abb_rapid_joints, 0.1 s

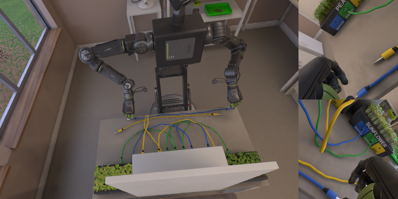R joints 7 88 -53 139 7 -60 78, 306 -345 60, 1 -18 -98, 100 -1 1, 16, tips 17 24 106, 17 66 108, 7 43 75, -10 40 66, -22 39 60. L joints -30 45 2 140 12 -73 30, 305 318 55, 1 19 -98, -100 2 0, 12, tips 17 -28 106, 17 -66 108, 6 -44 74, -10 -40 66, -21 -39 60. Torso joints 461. Base. Camera 848 -168 1035, -56 -4 -83, 7 99 -10
T_ROB_R: MoveAbsJ [7.5,88.0,-53.1,139.0,7.0,-59.9,78.4], vmax, fine, tool0;
T_ROB_R: g_MoveTo 15.6;
T_ROB_R: Set_thumb [17.2,24.2,106.4];
T_ROB_R: Set_index [17.5,66.3,107.8];
T_ROB_R: Set_middle [6.6,43.3,74.5];
T_ROB_R: Set_ring [-9.9,40.2,66.1];
T_ROB_R: Set_little [-21.5,38.8,59.6];
T_ROB_L: MoveAbsJ [-29.6,45.2,1.8,140.3,12.1,-72.6,29.9], vmax, fine, tool0;
T_ROB_L: g_MoveTo 12.0;
T_ROB_L: Set_thumb [17.5,-28.0,106.3];
T_ROB_L: Set_index [17.5,-66.1,107.6];
T_ROB_L: Set_middle [6.5,-43.8,73.9];
T_ROB_L: Set_ring [-9.8,-40.1,66.0];
T_ROB_L: Set_little [-21.1,-39.1,59.8];
Set_torso [461.1];
Set_base [0.0,0.0,0.0];

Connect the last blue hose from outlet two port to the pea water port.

T_ROB_R: MoveAbsJ [7.4,87.8,-53.2,138.9,6.5,-60.0,78.5], vmax, fine, tool0;
T_ROB_R: g_MoveTo 13.1;
T_ROB_R: Set_thumb [17.2,26.0,106.3];
T_ROB_R: Set_index [17.9,64.0,106.8];
T_ROB_R: Set_middle [6.6,43.3,74.6];
T_ROB_R: Set_ring [-9.9,40.2,66.2];
T_ROB_R: Set_little [-21.3,39.2,59.6];
T_ROB_L: MoveAbsJ [-29.7,45.1,1.7,140.2,12.0,-72.5,29.9], vmax, fine, tool0;
T_ROB_L: g_MoveTo 12.2;
T_ROB_L: Set_thumb [17.2,-27.1,106.6];
T_ROB_L: Set_index [17.5,-65.9,107.5];
T_ROB_L: Set_middle [6.5,-44.0,73.3];
T_ROB_L: Set_ring [-9.9,-40.0,65.9];
T_ROB_L: Set_little [-21.7,-39.3,59.3];
Set_base [0.0,-0.1,0.0];
